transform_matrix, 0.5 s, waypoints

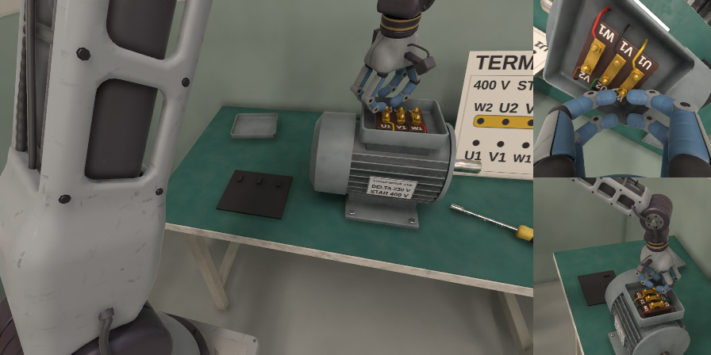R 850 -289 231, 14 -2 -99, -58 81 -10, 12, tips 19 -14 131, 18 14 130, -18 14 130, -18 -13 131. Base. Camera 275 -214 535, 70 24 -68, 25 -96 -7
matrix: -0.799 -0.584 0.144 0.850 -0.593 0.805 -0.018 -0.289 -0.106 -0.100 -0.989 0.231; gripper: 0.012; thumb: 0.019 -0.014 0.131; index: 0.018 0.014 0.130; middle: -0.018 0.014 0.130; ring: -0.018 -0.013 0.131
base: 0.000 0.000 0.000

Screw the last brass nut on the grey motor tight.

matrix: -0.755 -0.642 0.134 0.848 -0.647 0.762 0.005 -0.287 -0.105 -0.083 -0.991 0.227; gripper: 0.008; thumb: 0.019 -0.010 0.131; index: 0.018 0.011 0.131; middle: -0.018 0.011 0.131; ring: -0.018 -0.009 0.131
